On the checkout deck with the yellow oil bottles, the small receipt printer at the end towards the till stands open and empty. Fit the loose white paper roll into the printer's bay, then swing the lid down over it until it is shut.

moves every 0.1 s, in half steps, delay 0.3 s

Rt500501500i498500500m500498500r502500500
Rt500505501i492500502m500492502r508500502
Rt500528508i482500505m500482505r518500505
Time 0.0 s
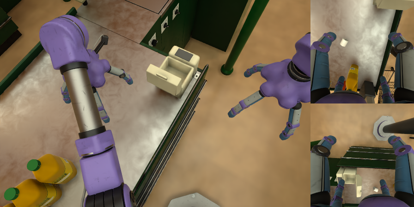C567 R579654318500600500405500468195t500390679i609500679m500609679r391500679 L445663335500600500595500532196t500610679i610500679m500390679r390500679

Rt500528508i482500505m500482505r518500505
Rt500528506i482500504m500482504r518500504
Rt500530502i483500502m500482502r517500502
Rt500530500i486500501m500482502r514500501
Rt500532497i489500500m500482501r511500500
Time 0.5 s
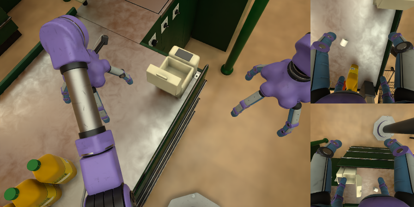C567 R579654318500600500405500468151t500419687i590500684m500590684r410500684 L445663335500600500595500532196t500610679i610500679m500390679r390500679

Rt500533492i491500499m500482500r509500499
Rt500532489i493500499m500482499r507500499
Rt500527491i493500499m500486499r507500499
Rt500521493i493500499m500489498r507500499
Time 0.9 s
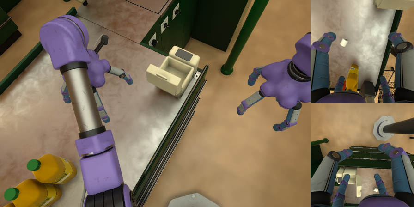C567 R579654318500600500405500468090t500459685i575500685m500569686r425500685 L445663335500600500595500532196t500610679i610500679m500390679r390500679

Rt500518493i494500498m500492497r506500498
Rt500519491i495500498r505500498
R498502501499498502500t500519490i495500498m500495497r505500498 L498500499
R488506505498490506500t500518489i495500498m500495497r505500498 L490500497500498500500
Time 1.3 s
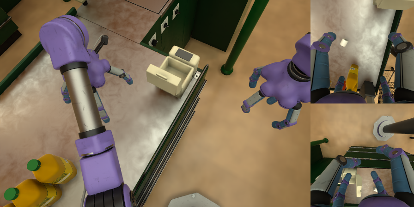C567 R579654318500600500405500468043t500490674i566500683m500553683r434500683 L445663335500600500595500532196t500610679i610500679m500390679r390500679

R477510508495482509500t500514490i495500498m500495497r505500498 L479500494500496500500
R466512511494474513500t500509492i495500498r505500498 L462500488500494500500
R457514513495472517500t500505494 L447500481500492500500
R452514516496472522500 L434500476500490500500
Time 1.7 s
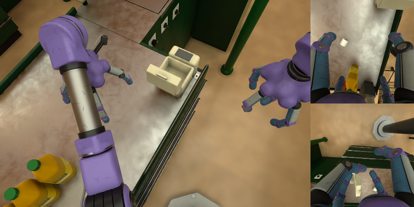C567 R577655319497600499407497464017t500511663i561500681m500547680r439500681 L444663335500600500595500532196t500610679i610500679m500390679r390500679

R450512517498472524500t500501497 L423500471500488500500
R448510517498472524500t500501497 L414500466500486500500
R445508520499474527500t500501497 L413502462500486500500
R442506524502478530500t500501497 L412500457500484500500
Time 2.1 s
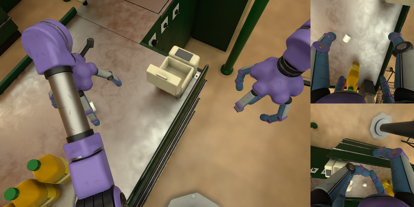C567 R567658322484598493419483444008t500518655i557500679m500545679r443500679 L430662330500600500592500540196t500610679i610500679m500390679r390500679

R439506527504480530500 L414500458499484502500
R438504531506480531500 L418500457499486502500
R437500535508484533500 L425502457500488500500
R437500541510486534500t500500501 L436500462500490500500
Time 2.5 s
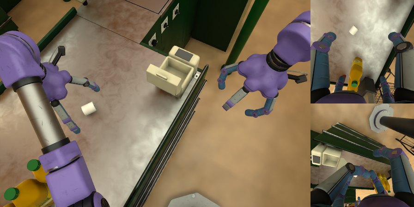C567 R556659326469594490433470432006t500519651i557500679m500545679r443500679 L413662322500600500587500549196t500610679i610500679m500390679r390500679

R440498546512490532500 L450500470499490502500
R447496542513494528500t500499502 L463500477
R463496536513498522500t500499502 L477502485500496500500
R480498521507500512500 L491500494
